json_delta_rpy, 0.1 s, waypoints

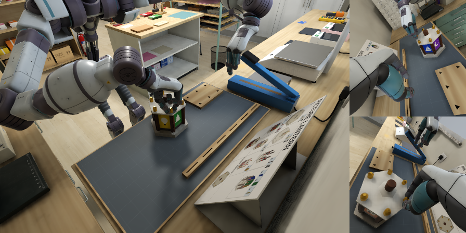R 725 -72 157, 0 3 -100, 36 93 3, 1, tips 22 43 153, 24 74 155, 9 55 79. L 786 247 214, 0 0 -100, -21 98 0, 15, tips 22 -33 153, 23 -83 154, 9 -54 93. Base. Camera 1161 -437 610, -57 49 -66, 70 71 -7

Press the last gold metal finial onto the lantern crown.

{"right": {"position": {"x": 0.0, "y": -0.3, "z": -1.8}, "rotation": {"roll": -0.8, "pitch": 0.0, "yaw": 0.0}, "grip": 0.00, "thumb": {"thumb_x": 2.0, "thumb_y": 12.2, "thumb_z": -3.9}, "index": {"index_x": 0.9, "index_y": -11.4, "index_z": -3.5}, "middle": {"middle_x": -0.1, "middle_y": -0.9, "middle_z": 0.4}}, "left": {"position": {"x": 0.4, "y": -0.1, "z": -0.3}, "thumb": {"thumb_x": 0.2, "thumb_y": 0.6, "thumb_z": -0.2}, "index": {"index_x": -0.1, "index_y": -0.7, "index_z": -0.1}, "middle": {"middle_x": 0.0, "middle_y": -0.1, "middle_z": 0.2}}, "base": {"forward": 0.0, "left": -0.1, "turn_left": 0.0}}
